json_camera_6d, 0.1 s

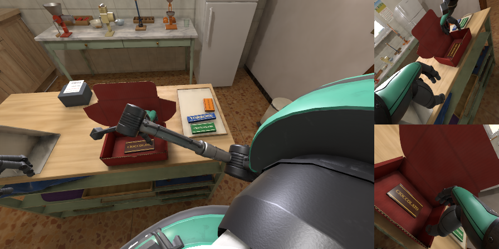R -149 34 557, 14 60 79, -28 -74 61, 69, tips 15 5 124, 21 89 126, 4 89 126, -13 90 121, -28 91 108. L -446 148 376, 4 55 84, -46 75 -47, 36, tips 15 -22 124, 24 -72 126, 6 -72 125, -10 -40 66, -21 -39 60. Base. Head -35 48. Camera 1391, 2 -64 -77
{"right": {"position": [-0.149, 0.034, 0.557], "rotation": [-0.949, 0.308, -0.067, -0.284, -0.742, 0.607], "gripper": 0.069, "thumb": [0.015, 0.005, 0.124], "index": [0.021, 0.089, 0.126], "middle": [0.004, 0.089, 0.126], "ring": [-0.013, 0.090, 0.121], "little": [-0.028, 0.091, 0.108]}, "left": {"position": [-0.446, 0.148, 0.376], "rotation": [0.888, 0.364, -0.279, -0.457, 0.755, -0.470], "gripper": 0.036, "thumb": [0.015, -0.022, 0.124], "index": [0.024, -0.072, 0.126], "middle": [0.006, -0.072, 0.125], "ring": [-0.010, -0.040, 0.066], "little": [-0.021, -0.039, 0.060]}, "base": [0.000, 0.000, 0.000], "head": [-0.604, 0.838]}

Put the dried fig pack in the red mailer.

{"right": {"position": [-0.079, 0.036, 0.551], "rotation": [-0.880, 0.450, -0.151, -0.438, -0.648, 0.623], "gripper": 0.069, "thumb": [0.015, 0.005, 0.125], "index": [0.021, 0.088, 0.125], "middle": [0.004, 0.089, 0.126], "ring": [-0.013, 0.090, 0.122], "little": [-0.028, 0.091, 0.109]}, "left": {"position": [-0.445, 0.148, 0.376], "rotation": [0.888, 0.365, -0.278, -0.458, 0.754, -0.471], "gripper": 0.036, "thumb": [0.015, -0.022, 0.124], "index": [0.024, -0.073, 0.125], "middle": [0.006, -0.073, 0.125], "ring": [-0.010, -0.040, 0.066], "little": [-0.021, -0.039, 0.060]}, "base": [0.000, 0.000, 0.000], "head": [-0.603, 0.838]}
